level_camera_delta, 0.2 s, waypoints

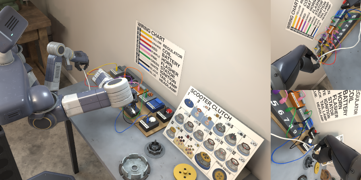R 19 967 1034, 33 84 -43, 78 1 62, 0, tips 14 35 124, 16 58 126, 7 44 67, -10 41 60, -22 40 54. L -261 902 1278, -6 94 34, -90 10 -43, 1, tips 14 -36 124, 16 -58 126, 7 -45 64, -10 -43 57, -22 -42 52. Base. Camera 1114, 2 63 77, 100 -4 0

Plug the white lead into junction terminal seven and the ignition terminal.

R527486530512498511499t501509498i501493498m500500500r500500499l500500500 L546479485485506494499t501493498i501506498m500501501r500501502l501501501 B500500500
